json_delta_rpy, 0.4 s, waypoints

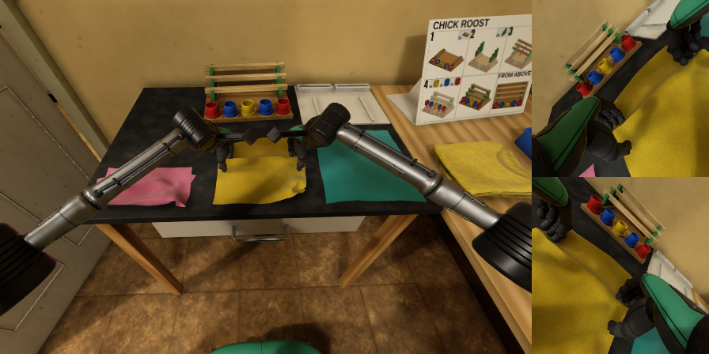R 596 -116 816, 1 0 -100, 99 14 1, 40, tips 14 15 125, 21 70 125, 4 71 125, -13 70 121, -27 74 110. L 595 78 815, 1 0 -100, -99 15 -1, 36, tips 14 -21 124, 21 -71 125, 4 -73 125, -12 -71 122, -28 -74 110. Base. Head -3 42. Camera 139 -4 1280, 65 -4 -76, -5 -100 1

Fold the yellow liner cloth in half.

{"right": {"position": {"x": 2.6, "y": -0.7, "z": -3.9}, "rotation": {"roll": 0.0, "pitch": -0.2, "yaw": 0.0}, "grip": 0.00, "thumb": {"thumb_x": 2.9, "thumb_y": 36.9, "thumb_z": -9.6}, "index": {"index_x": -0.3, "index_y": -16.6, "index_z": -4.0}, "middle": {"middle_x": 0.0, "middle_y": -8.9, "middle_z": -3.0}, "ring": {"ring_x": 0.0, "ring_y": -6.1, "ring_z": 0.0}, "little": {"little_x": -0.1, "little_y": -7.3, "little_z": 0.0}}, "left": {"position": {"x": 2.0, "y": 0.1, "z": -4.5}, "rotation": {"roll": -0.1, "pitch": -0.1, "yaw": 0.0}, "grip": 0.00, "thumb": {"thumb_x": 3.0, "thumb_y": -26.8, "thumb_z": -6.0}, "index": {"index_x": 0.1, "index_y": 15.1, "index_z": -2.5}, "middle": {"middle_x": 0.0, "middle_y": 11.7, "middle_z": -1.7}, "ring": {"ring_x": 0.0, "ring_y": 8.4, "ring_z": 0.0}, "little": {"little_x": -0.1, "little_y": 8.8, "little_z": 0.0}}, "base": {"forward": 0.3, "left": 0.0, "turn_left": 0.0}}
